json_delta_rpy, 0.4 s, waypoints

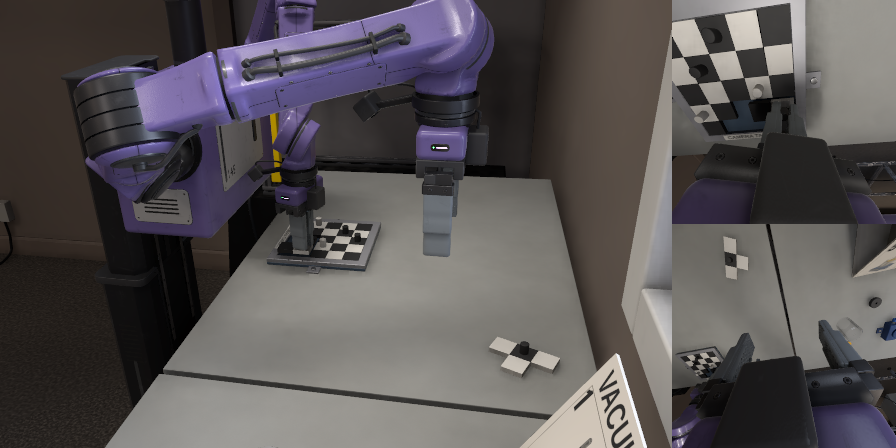R 527 -370 1117, 0 0 -100, 0 -100 0, 94. L 236 -4 890, -1 0 -100, -27 -96 1, 11. Base. Camera 577 -1015 1423, -24 87 -43, 97 24 -4

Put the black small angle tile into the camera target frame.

{"right": {"position": {"x": -0.1, "y": 0.3, "z": 0.2}}, "left": {"position": {"x": -0.2, "y": -1.1, "z": -2.3}, "grip": 0.00}}
